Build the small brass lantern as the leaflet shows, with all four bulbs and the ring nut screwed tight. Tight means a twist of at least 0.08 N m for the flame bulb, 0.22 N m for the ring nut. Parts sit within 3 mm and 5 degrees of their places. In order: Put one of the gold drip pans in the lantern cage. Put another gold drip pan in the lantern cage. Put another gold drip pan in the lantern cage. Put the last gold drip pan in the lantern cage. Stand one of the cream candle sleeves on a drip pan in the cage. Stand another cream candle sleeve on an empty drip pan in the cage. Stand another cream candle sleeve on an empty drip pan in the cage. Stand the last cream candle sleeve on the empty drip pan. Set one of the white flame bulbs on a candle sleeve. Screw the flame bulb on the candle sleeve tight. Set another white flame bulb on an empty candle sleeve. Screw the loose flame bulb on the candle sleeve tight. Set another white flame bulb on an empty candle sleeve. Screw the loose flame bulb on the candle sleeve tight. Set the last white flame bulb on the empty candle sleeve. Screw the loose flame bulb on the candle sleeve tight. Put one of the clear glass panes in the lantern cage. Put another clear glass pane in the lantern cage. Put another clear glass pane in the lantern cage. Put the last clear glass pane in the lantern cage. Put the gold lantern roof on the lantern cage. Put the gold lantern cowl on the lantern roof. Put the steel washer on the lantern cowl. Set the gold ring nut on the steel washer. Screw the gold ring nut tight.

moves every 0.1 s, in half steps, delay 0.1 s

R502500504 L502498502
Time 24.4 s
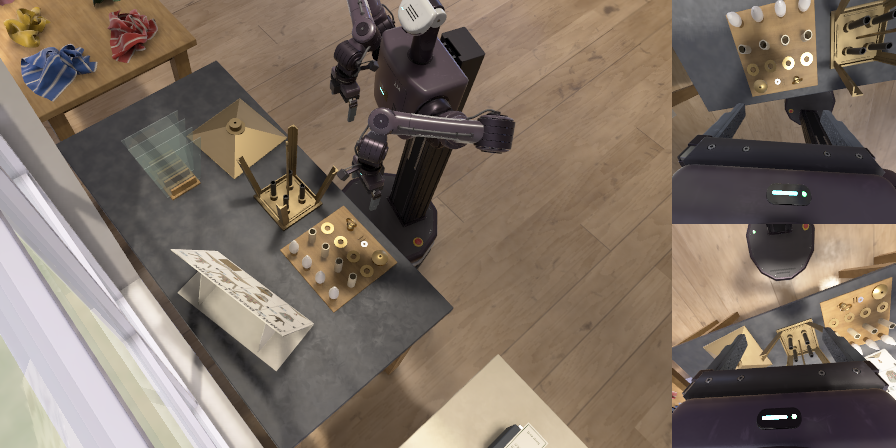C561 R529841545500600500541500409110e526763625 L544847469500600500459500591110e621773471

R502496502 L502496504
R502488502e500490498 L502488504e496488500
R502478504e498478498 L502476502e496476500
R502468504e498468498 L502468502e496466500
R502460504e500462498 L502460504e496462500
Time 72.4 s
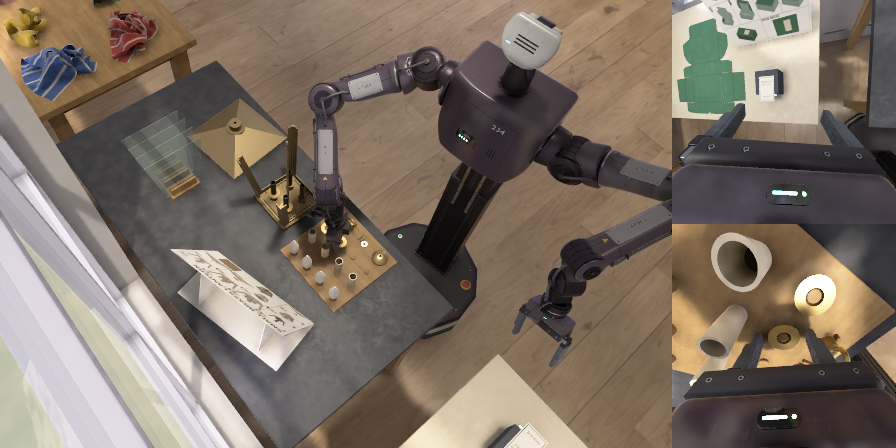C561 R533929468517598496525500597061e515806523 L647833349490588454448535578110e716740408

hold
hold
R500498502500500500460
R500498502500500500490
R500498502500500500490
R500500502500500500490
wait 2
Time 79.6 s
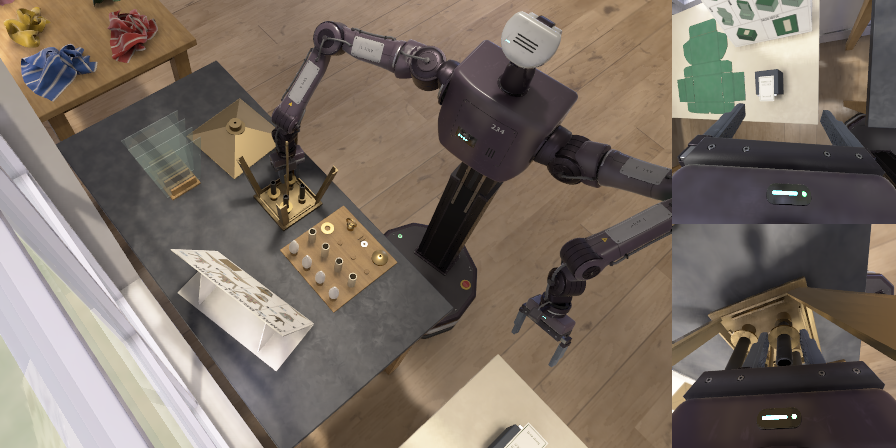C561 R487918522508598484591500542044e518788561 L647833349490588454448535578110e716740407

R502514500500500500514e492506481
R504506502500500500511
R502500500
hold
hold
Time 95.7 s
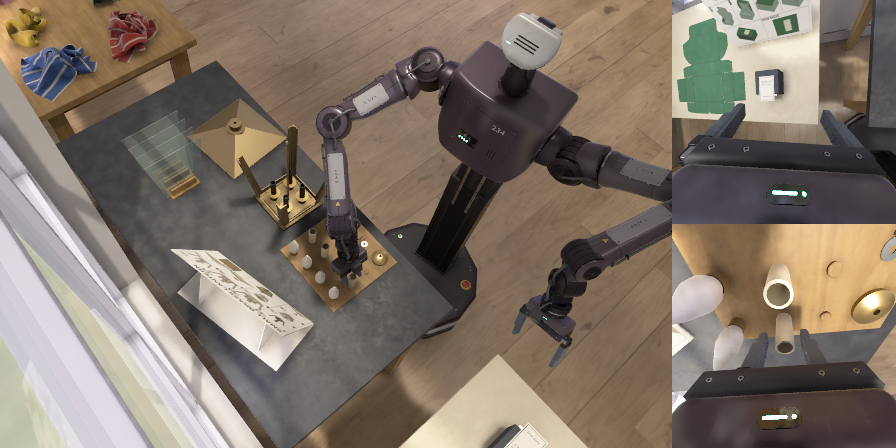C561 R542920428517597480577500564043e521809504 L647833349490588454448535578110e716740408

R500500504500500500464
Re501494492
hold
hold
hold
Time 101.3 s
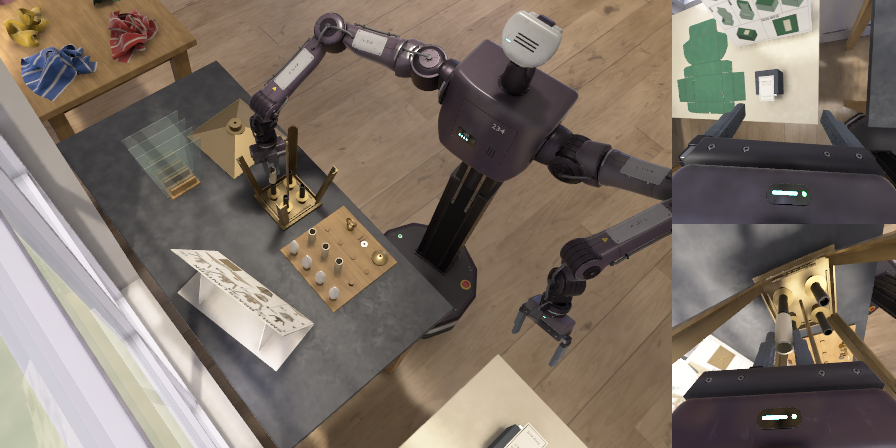C561 R473890510511597476591500542024e518782563 L647833349490588454448535578110e716740407

R502508502
R504508502
R504508500
R502508500
R502508502
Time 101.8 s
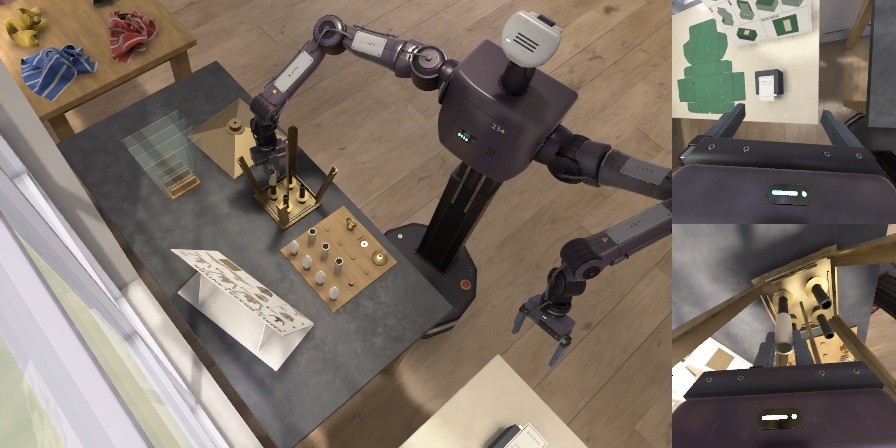C561 R473893510511597476591500542024e518783562 L647833349490588454448535578110e716740407

R502508502
R502506500
R502504500
R504502500
hold
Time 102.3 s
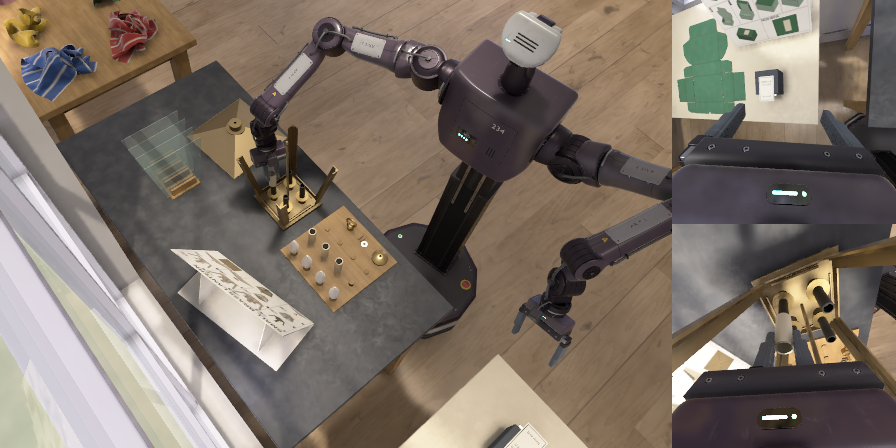C561 R473895510511597476591500542024e517784561 L647833349490588454448535578110e716740407

hold
R502518500
R502540500
R502550500
R502550500
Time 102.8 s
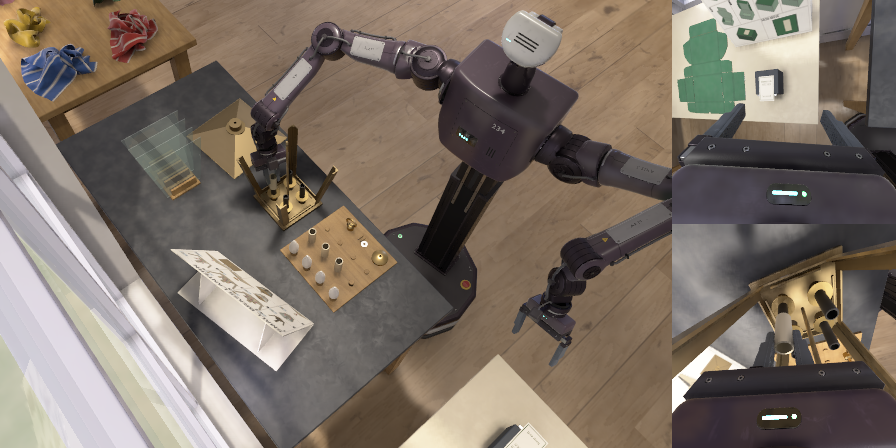C561 R473903510511597477591500542024e516787557 L647833349490588454448535578110e716740407

R502538500e490516475
R502524502500500502515
R502510500500500500513
R502502500500500500500
hold
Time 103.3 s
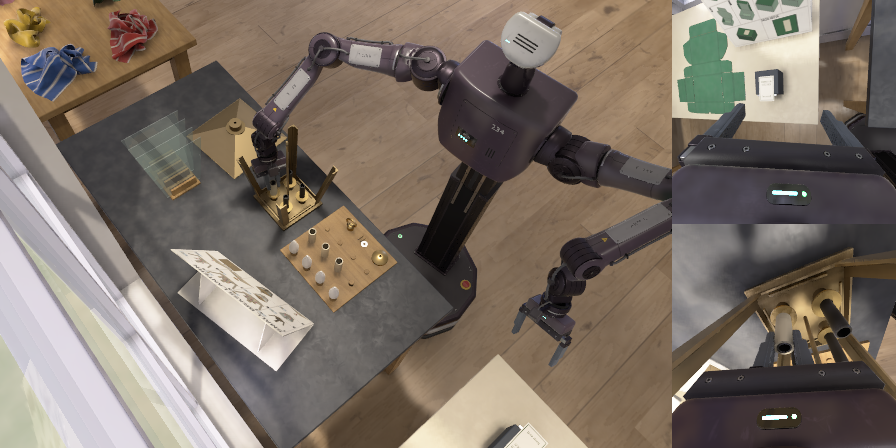C561 R473910510511597476591500542024e515790554 L647833349490588454448535578110e716740408

hold
R502500502
hold
hold
hold
R504478500
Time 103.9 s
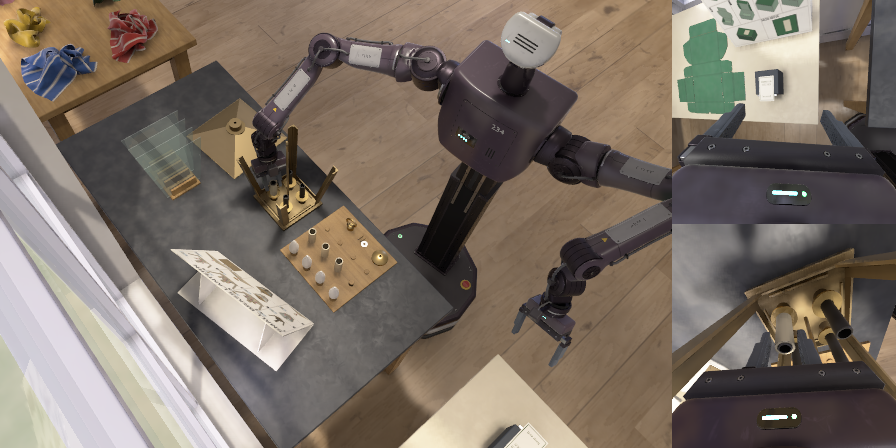C561 R473910510511597476591500542037e515790554 L647833349490588454448535578110e716740408

R502456500
R500438500
R497426492500496500509
R485420472500486500500
R477418449500476498500
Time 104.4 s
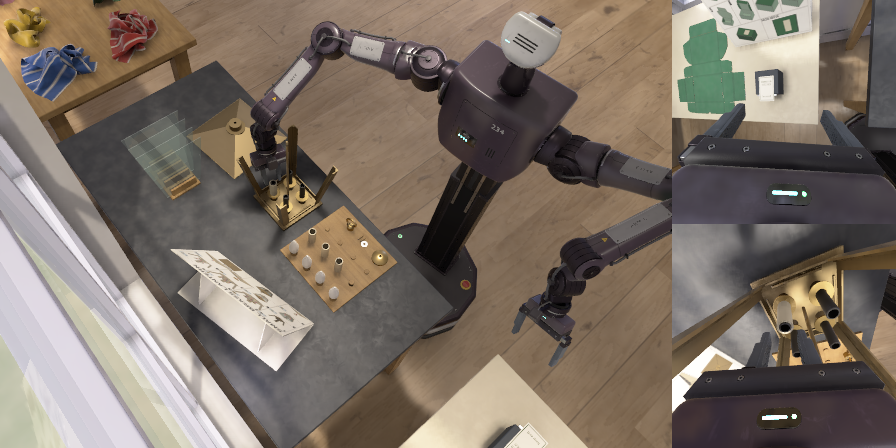C561 R472895509511597477590500544037e516784559 L647833349490588454448535578110e716740408

R483418430500472498500
R498422421500472500500
R518428419500474500500
R540436420500478500500e487480465
R556448421500480500500
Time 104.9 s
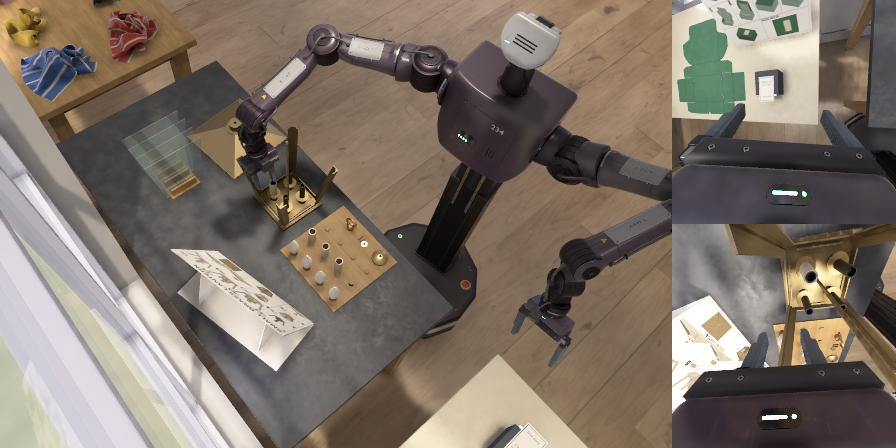C561 R471874488517596480576500565046e512780549 L646833349490588454448535578110e716740408

R568462422500480500500
R578482423500478500500
R584498426500478500500
R585514430500478498500
R587526436500478500500e493508451
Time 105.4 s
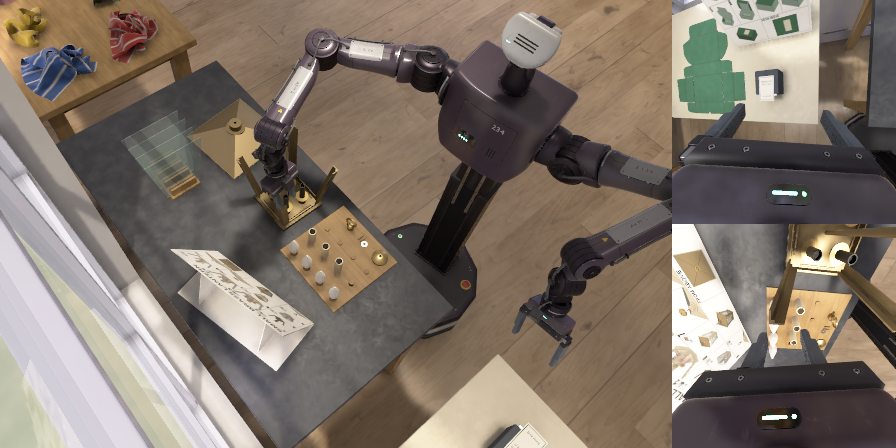C561 R492868467520597484561500579046e510780540 L647833349490588454448535578110e716740408

R586536440500478500500e494510443
R584544446500476500500
R583552452498476500500
R581560456498478500500
R576568459500478500500
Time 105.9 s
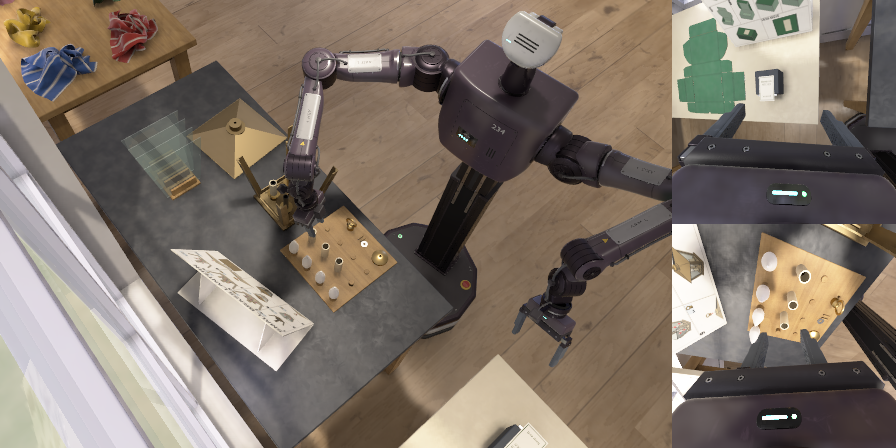C561 R515881451523597489541500591046e510785525 L647833349490588454448535578110e716740407

R570572465500478500500
R555574473498482500500
R542572482498486500500e515534449
R525562492
R510548499
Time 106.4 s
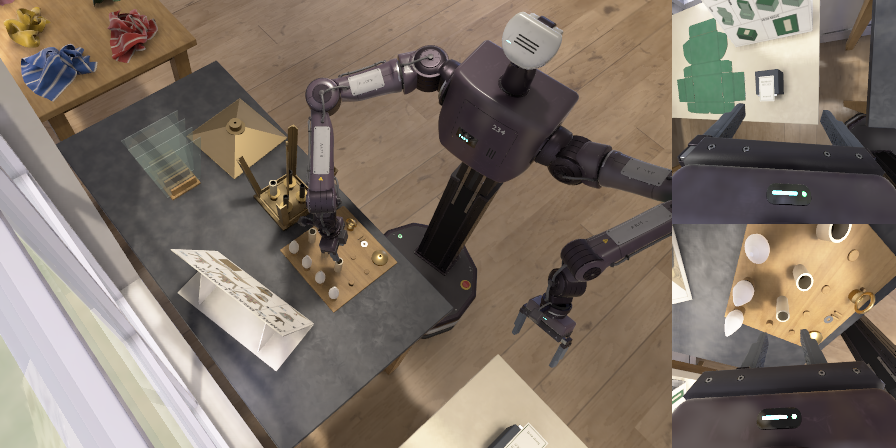C561 R531901442525597494525500597046e513795510 L647833348490588454448535578110e716740408

R502534504500498500500
R500520504
R500508502
hold
hold
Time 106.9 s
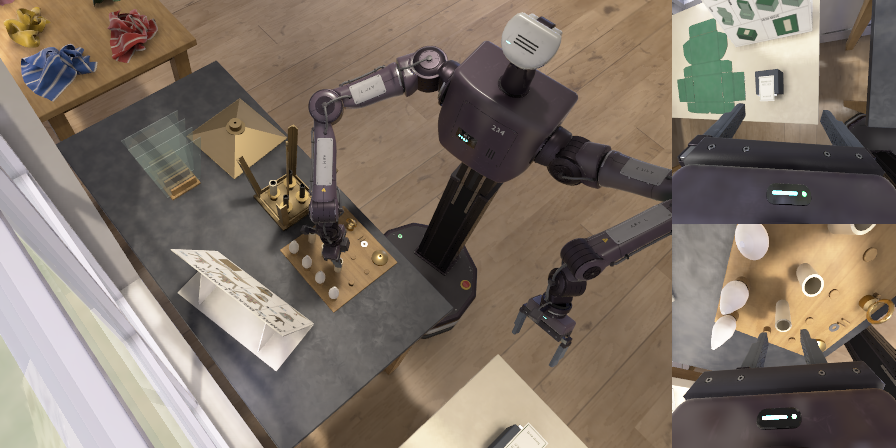C561 R531908442525597494524500597046e515798508 L647833349490588454448535578110e716740408

hold
hold
R500500504
R497500506
hold
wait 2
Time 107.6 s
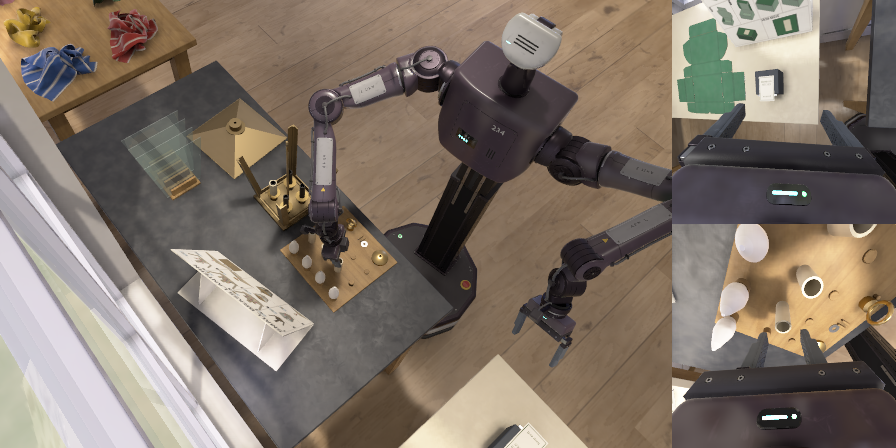C561 R531908443525597494524500597046e515798508 L647833349490588454448535578110e716740408

R500516502
R500532502
R502540504
R502540502
R500530502
